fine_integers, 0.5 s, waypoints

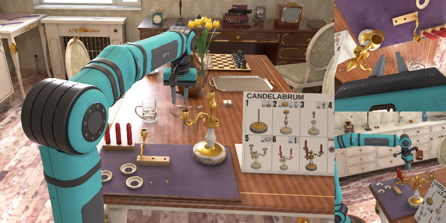R 486 -400 254, 11 -5 -99, 41 91 0, 30. Camera -440 -2 730, 83 -31 -46, -35 -94 0
48626,-40049,25412,6323,29585,-443,2976

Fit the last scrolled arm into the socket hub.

50655,-25747,10427,6101,28410,-692,2980
